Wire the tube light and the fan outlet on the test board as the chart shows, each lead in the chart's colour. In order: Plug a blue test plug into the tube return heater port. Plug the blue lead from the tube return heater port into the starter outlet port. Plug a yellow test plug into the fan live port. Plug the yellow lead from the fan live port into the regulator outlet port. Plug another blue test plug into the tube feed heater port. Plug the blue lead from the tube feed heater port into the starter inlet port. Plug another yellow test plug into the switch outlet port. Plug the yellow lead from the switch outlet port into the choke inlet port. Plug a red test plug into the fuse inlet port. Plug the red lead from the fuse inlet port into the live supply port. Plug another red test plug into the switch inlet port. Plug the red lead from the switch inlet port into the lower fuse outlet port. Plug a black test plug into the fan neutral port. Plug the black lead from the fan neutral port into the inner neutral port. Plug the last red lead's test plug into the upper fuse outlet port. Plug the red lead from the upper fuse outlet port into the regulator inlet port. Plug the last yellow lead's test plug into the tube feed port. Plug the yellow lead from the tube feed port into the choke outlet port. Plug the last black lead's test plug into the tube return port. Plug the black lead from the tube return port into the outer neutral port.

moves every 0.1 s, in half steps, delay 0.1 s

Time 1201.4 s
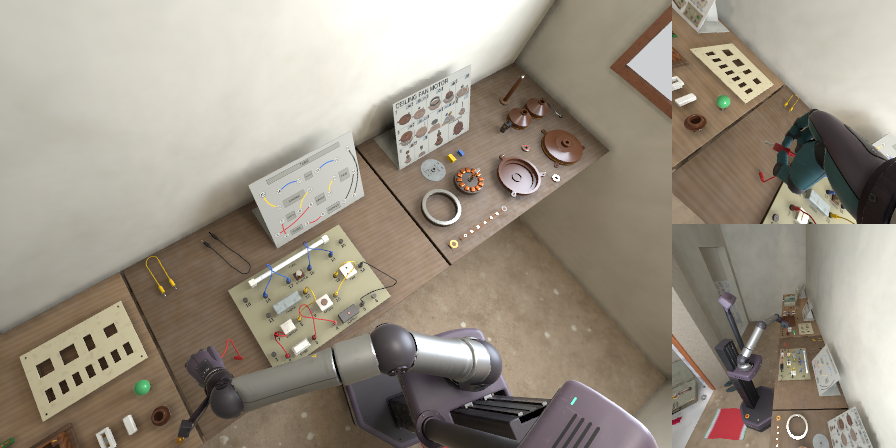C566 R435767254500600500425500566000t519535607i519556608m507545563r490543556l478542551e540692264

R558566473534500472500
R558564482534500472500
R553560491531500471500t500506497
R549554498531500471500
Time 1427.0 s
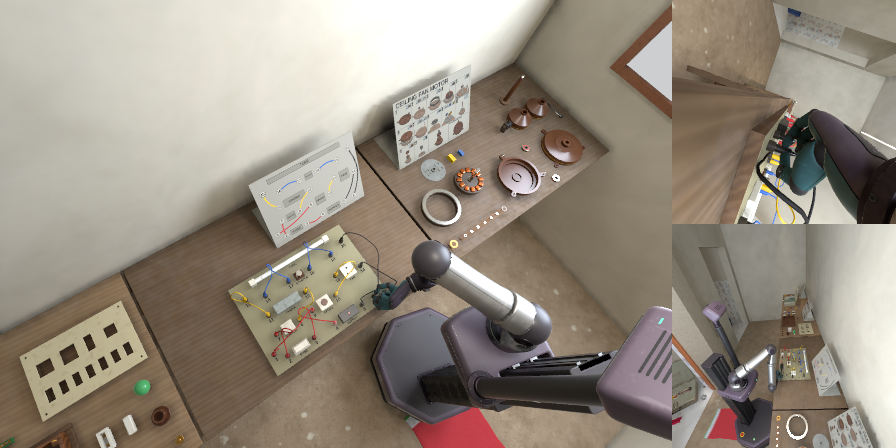C566 R556819322411540524474500404000t515535606i519555608m507545563r490543556l478542551e575715323

hold
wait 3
R501498497t502511495i502489494
Rt500501500i500499500
R501496497t500498500i500502500
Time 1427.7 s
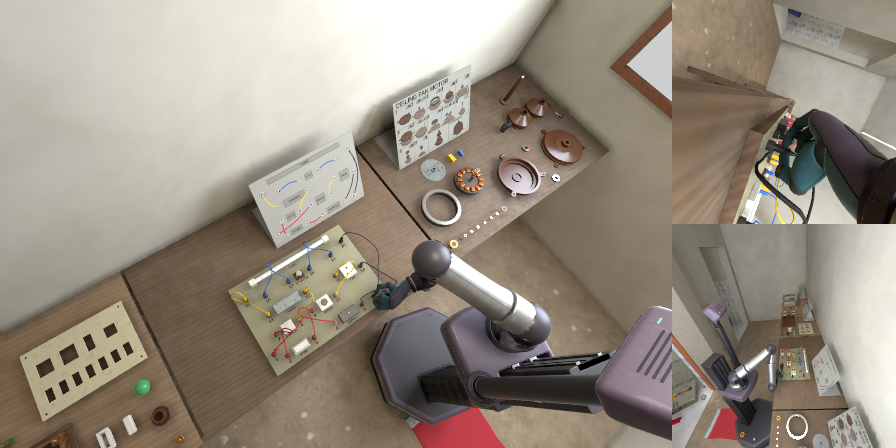C566 R556819322411540524474500404000t516535606i520555609m507545563r490543556l478542551e576715322

Rt500496501i499504500
Rt500492500i498511499m500499502r500499502l500499501
Rt500489500i498512499m500499506r500498504l501498503
Rt501491500i499508499l501498506
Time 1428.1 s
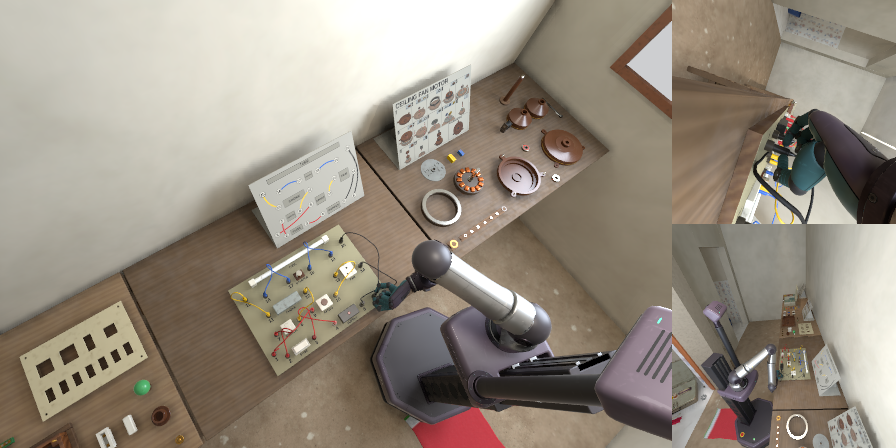C566 R556818322411540524474500403013t516527606i517565608m507544565r490542557l478541552e576714322

Rt501499500m500500506r500499506l500499504
Rm500500506l500500502
R504498500r500500504l500500502
R508494499
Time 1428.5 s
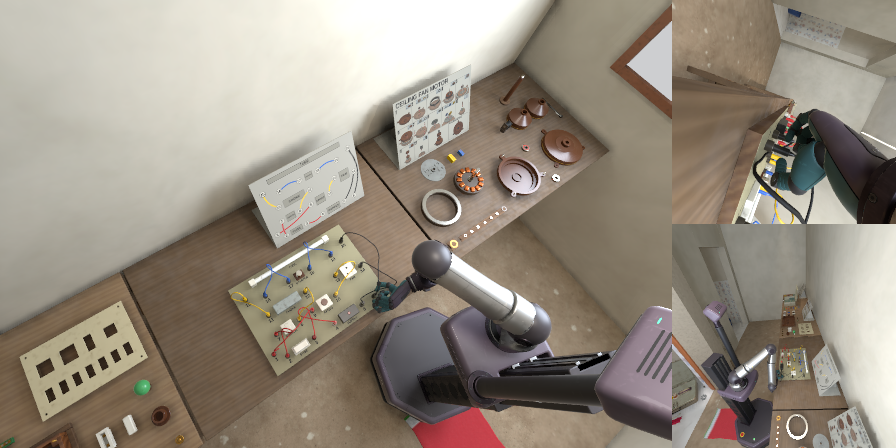C566 R556818322411540524474500403016t517525606i517568607m507544572r490541563l478540556e576714322

R514486498m500500501r500500502
R522472495l500500501
R529454492l501500501
R533438490r500499501
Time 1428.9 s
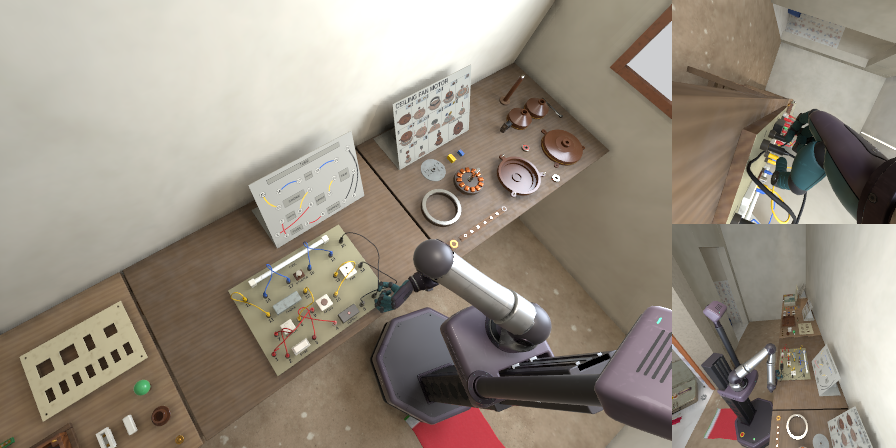C566 R559815322412540524474500404015t517526606i517568607m507544574r490541565l478540558e577711322

R530426489499500498500
R527422491499500494500l500499501
R522418491499500492500e542402450
R521418498498500490500
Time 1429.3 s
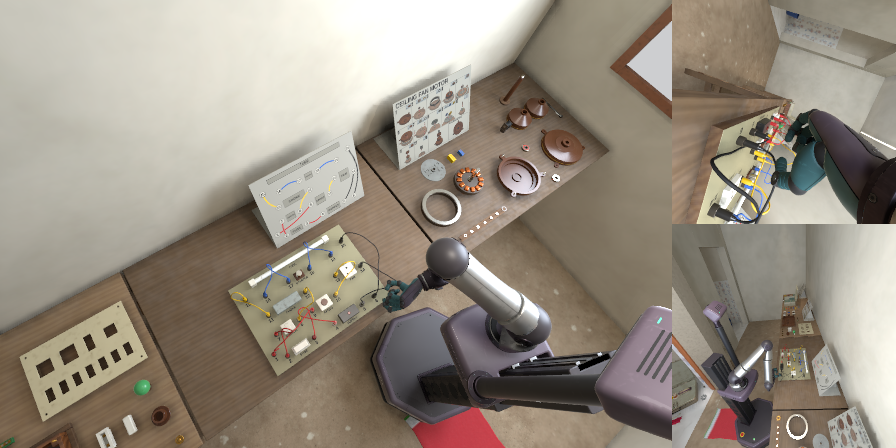C566 R563802320413542524474500404015t517526606i517568607m507544574r490540566l479539559e582698317

R521418508497498488500
R521422524497496488500
R522430536498494490500
R520436548498492490500
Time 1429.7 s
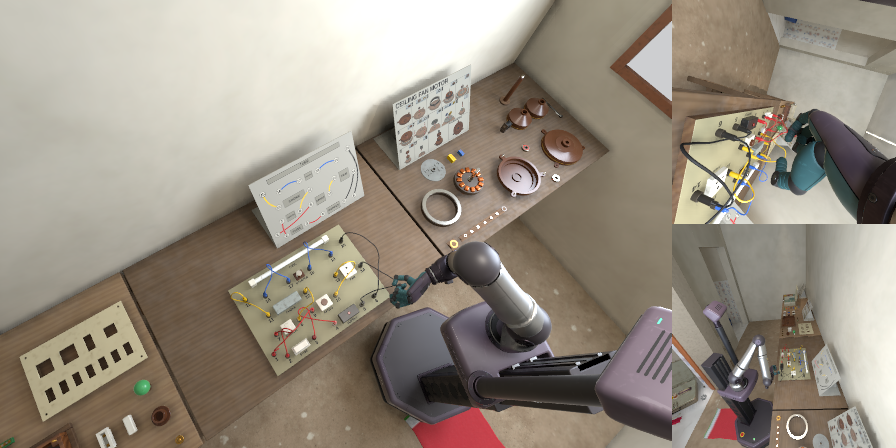C566 R567790323415548522476501403015t517526606i517568607m507544574r490540566l479539559e593682310

R521442559498492490500e543460488
R519444564499490492500
R518448562499490492500
R518448562499490492500
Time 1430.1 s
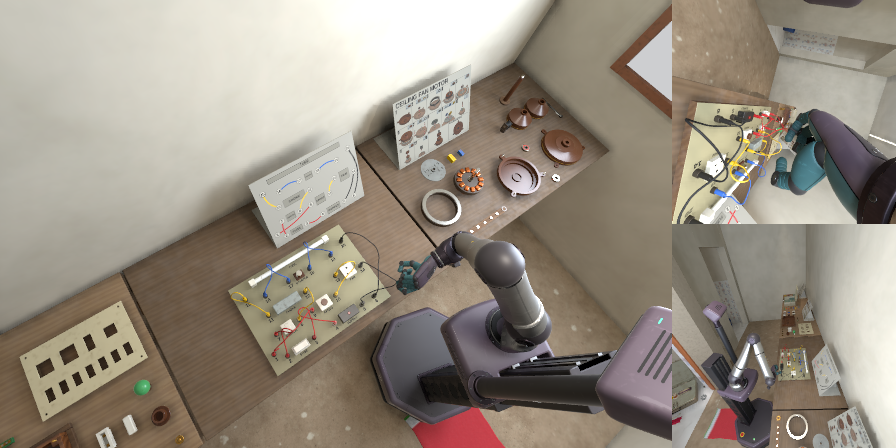C566 R569781333417553517481501402015t517526606i517568607m507544574r490540566l479539559e600676309

R518448562498490490500
R518446562498490490500
R515446561497490488500
R515444561499492487500
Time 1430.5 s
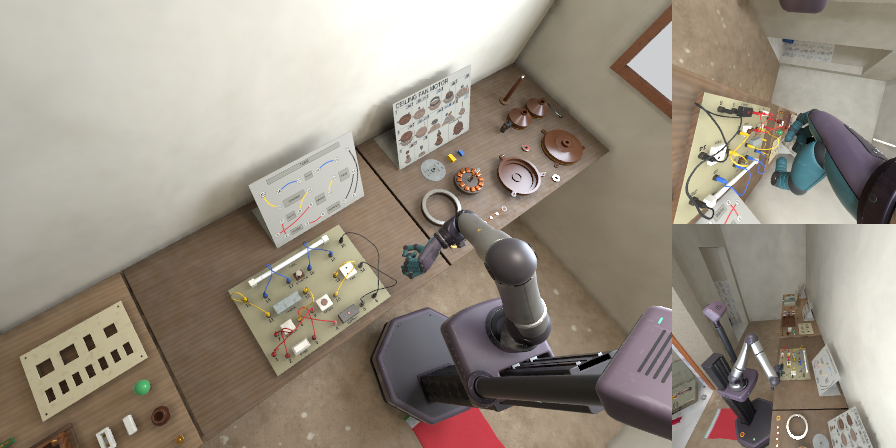C566 R572772343419558511487500401015t517526606i517568607m507544574r490540566l479539559e604673309

R515440561499492487500
R514438559499494487500e509496501
R512438558498494486500
R508442555500494485500
